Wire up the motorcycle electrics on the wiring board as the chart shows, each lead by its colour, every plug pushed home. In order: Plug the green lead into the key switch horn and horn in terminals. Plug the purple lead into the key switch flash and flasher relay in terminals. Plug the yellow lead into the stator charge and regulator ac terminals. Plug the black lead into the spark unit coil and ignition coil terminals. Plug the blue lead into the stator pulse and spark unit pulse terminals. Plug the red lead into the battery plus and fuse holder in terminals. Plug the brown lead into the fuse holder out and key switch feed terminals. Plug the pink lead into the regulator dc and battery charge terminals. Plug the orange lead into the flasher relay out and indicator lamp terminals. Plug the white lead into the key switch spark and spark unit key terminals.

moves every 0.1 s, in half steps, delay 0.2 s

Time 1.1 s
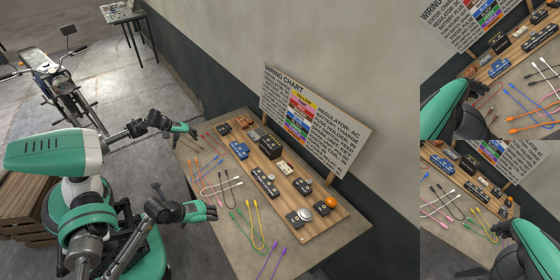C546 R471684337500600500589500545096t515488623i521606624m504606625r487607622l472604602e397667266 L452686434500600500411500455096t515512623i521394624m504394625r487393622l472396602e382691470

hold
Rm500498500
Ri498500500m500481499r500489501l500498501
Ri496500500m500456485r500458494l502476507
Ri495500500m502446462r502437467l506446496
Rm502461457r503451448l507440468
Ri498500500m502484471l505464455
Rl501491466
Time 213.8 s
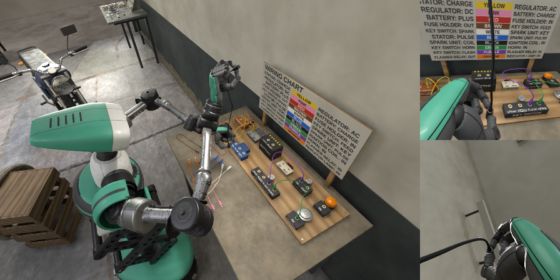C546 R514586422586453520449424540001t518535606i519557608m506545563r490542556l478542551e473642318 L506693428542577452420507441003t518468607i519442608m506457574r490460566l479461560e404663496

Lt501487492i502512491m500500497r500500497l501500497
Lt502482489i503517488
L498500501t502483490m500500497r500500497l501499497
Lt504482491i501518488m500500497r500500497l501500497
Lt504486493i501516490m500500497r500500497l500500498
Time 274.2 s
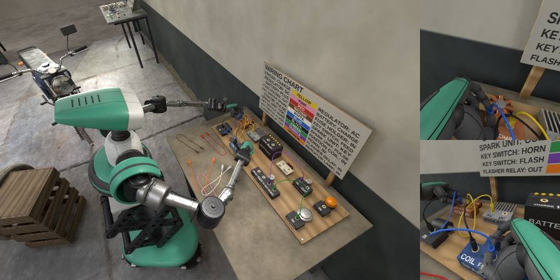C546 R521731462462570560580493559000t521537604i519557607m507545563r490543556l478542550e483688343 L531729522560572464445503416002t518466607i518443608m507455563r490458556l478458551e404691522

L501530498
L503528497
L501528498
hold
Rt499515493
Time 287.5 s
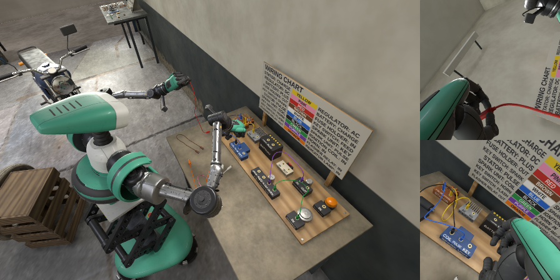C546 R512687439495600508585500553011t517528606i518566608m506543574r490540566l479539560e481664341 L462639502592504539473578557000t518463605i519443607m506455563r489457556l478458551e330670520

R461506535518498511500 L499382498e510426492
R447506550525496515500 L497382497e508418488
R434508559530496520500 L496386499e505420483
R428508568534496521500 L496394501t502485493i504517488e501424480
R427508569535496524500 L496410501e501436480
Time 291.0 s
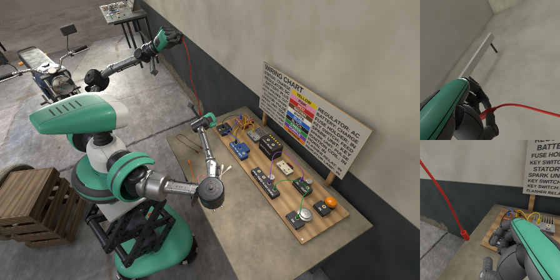C546 R472693479459573555580500559011t517528606i518566608m506543574r490540566l479539560e485671354 L462588502593499537477577559000t518464605i519443607m506455563r489457556l478458551e334637513

hold
hold
hold
hold
hold
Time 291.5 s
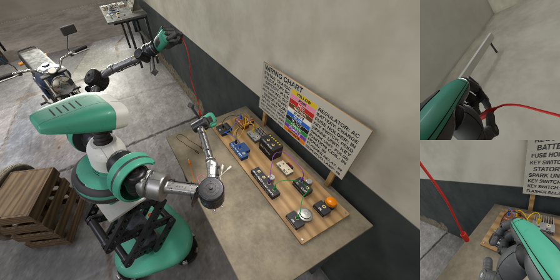C546 R472693479459573555580500559011t517528606i518566608m506543574r490540566l479539560e485671354 L462588502593499537477577559000t518464605i519443607m506455563r489457556l478458551e334637513

hold
hold
hold
hold
hold
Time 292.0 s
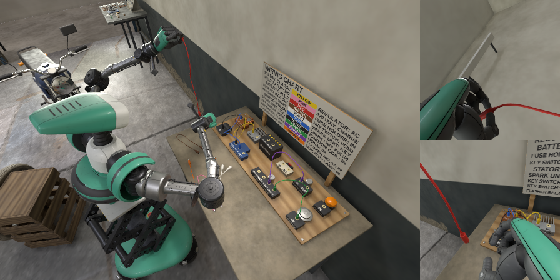C546 R472693479459573555580500559011t517528606i518566608m506543574r490540566l479539560e485671354 L462588502593499537477577559000t518464605i519443607m506455563r489457556l478458551e334637513

hold
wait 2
R494498515503500497500
R489494532506500491500
R483492547509500490500e507500541
R480490551509502490500e508500548
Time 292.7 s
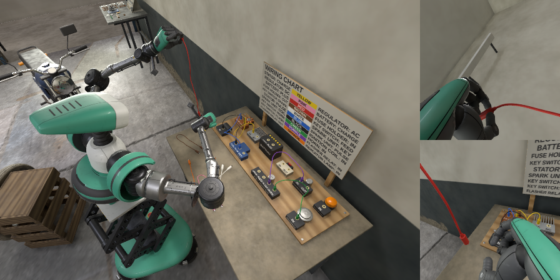C546 R472693481460573556580498560011t517528606i518566608m506543574r490540566l479539560e485672357 L462587502593499537477577559000t518464605i519443607m506455563r489457556l478458551e334637513

R477492546508502492500e506502547
R477498537
R484498527
R488498515
hold
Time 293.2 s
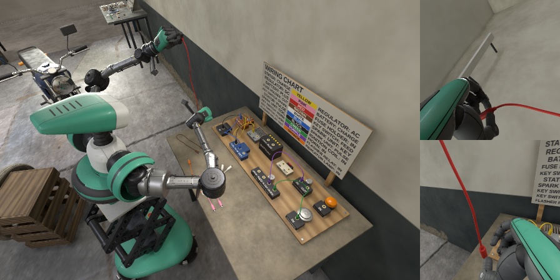C546 R467691492465572560580490559011t517528606i518566608m506543574r490540566l479539560e487672367 L462588502593499537477577559000t518464605i519443607m506455563r489457556l478458551e334637513

R498498501
R500500500
hold
hold
hold
R497498497498500501500
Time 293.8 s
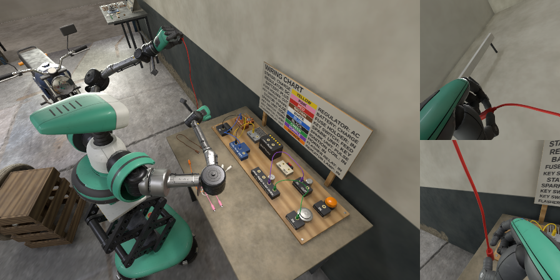C546 R466691494465572560580490558011t517528606i518566608m506543574r490540566l479539560e487673369 L462588502593499537477577559000t518464605i519443607m506455563r489457556l478458551e334637513

R493498496494500500500
hold
R496498499498498501500
hold
R501498498500500500500
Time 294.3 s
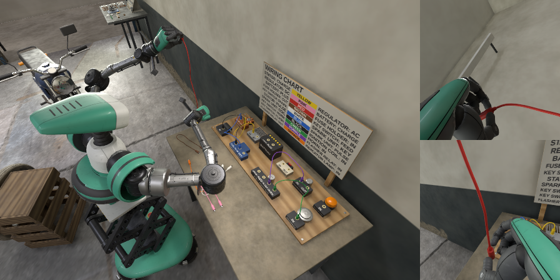C546 R465691493465573558580491559011t517528606i518566608m506543574r490540566l479539560e487672369 L462588502593499537477577559000t518464605i519443607m506455563r489457556l478458551e334637513

hold
R500500500
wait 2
Rt500503500i500497500
Rt500505500i500495500
R498498499i500495500
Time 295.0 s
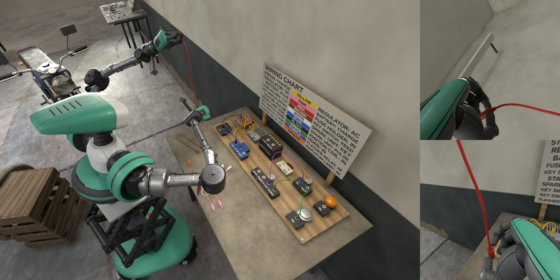C546 R465691493465573558580492559011t517528606i518566608m506543574r490540566l479539560e487672369 L462588502593499537477577559000t518464605i519443607m506455563r489457556l478458551e334637513

Ri501495500
Ri501495500 Lt501486494i504517486
Rt500501500i501495500
Rt501500500i500499500
Rt501505497i501494496m500500499r500500498l500500499
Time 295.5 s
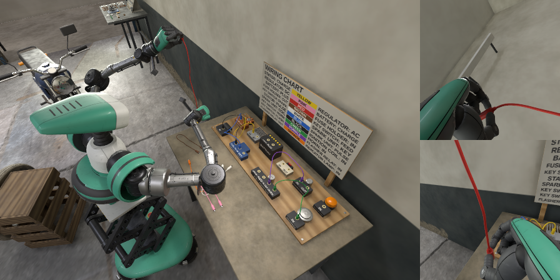C546 R465691493465573558580492559002t517533606i519558608m506543574r490540566l479539560e487672369 L462588502593499537477577559000t518464605i519443607m506455563r489457556l478458551e334637513

Rt501513493i502488492m500500497r500500497l501500497
Rt502517490i504484489r500500497
Ri504484489m500500497r500500497l501501497
Rt502519489i504482488m500500497r500500497
R501500498m500500497r500500497l500500498
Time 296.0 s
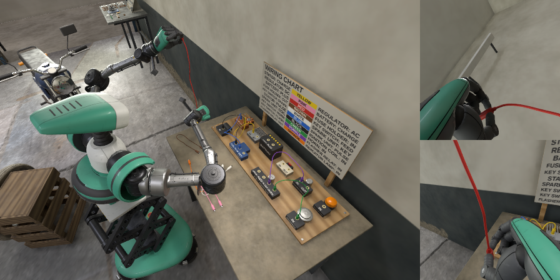C546 R465691493465573558580492559001t518534606i518557608m506543571r490540563l479539557e487672369 L462588502593499537477577559000t517464605i519443607m506455563r489457556l478458551e334637513

Rm500500497r500500497l500500498
Rm500500497l500500498
Rm500500497r500501497l500501498
hold
Rm500501497l500501498
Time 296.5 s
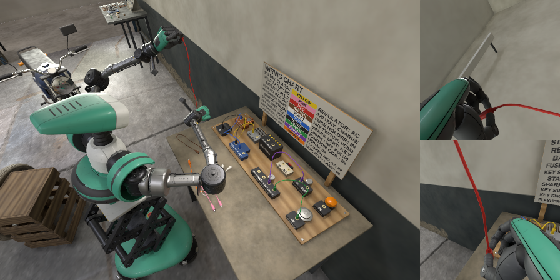C546 R465691493465573558580492559001t518534606i519557608m507543566r490540559l479540554e487672369 L462588502593499537477577559000t517464605i519443607m506455563r489457556l478458551e334637513

R500500500t501510495i502490495m500500499l500500499
Rt500499500i500499500m500500501r500499501l500499501
Ri500501500
Rt500498500i499502500r500500501
Rt500498500i499503499
